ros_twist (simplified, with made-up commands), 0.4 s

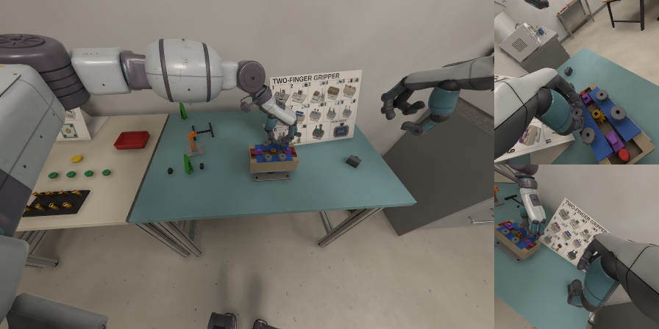R 614 -297 300, 0 0 -100, 90 43 0, 13, tips 24 34 133, 26 82 135, 9 54 93. L 686 -17 133, 1 -2 -100, -10 100 -2, 17, tips 23 -39 153, 34 -76 154, 9 -77 154. Base. Head 11 51. Camera 203 15 560, 62 12 -77, 18 -98 0

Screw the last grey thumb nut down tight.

right_twist: {linear: {x: 0.000, y: 0.000, z: 0.000}, angular: {x: 0.00, y: 0.00, z: 0.00}}
right_gripper: {position: 0.014}
right_thumb: {thumb_x: 0.000, thumb_y: 0.000, thumb_z: 0.000}
right_index: {index_x: 0.000, index_y: 0.000, index_z: 0.000}
right_middle: {middle_x: 0.000, middle_y: 0.000, middle_z: 0.000}
left_twist: {linear: {x: 0.002, y: 0.000, z: -0.002}, angular: {x: 0.02, y: 0.00, z: -1.60}}
left_gripper: {position: 0.002}
left_thumb: {thumb_x: -0.001, thumb_y: 0.006, thumb_z: 0.001}
left_index: {index_x: 0.001, index_y: -0.005, index_z: 0.001}
left_middle: {middle_x: 0.000, middle_y: 0.000, middle_z: 0.000}
cmd_vel: {linear: {x: 0.000, y: 0.000}, angular: {z: 0.000}}
head: {pan: 0.00, tilt: 0.00}
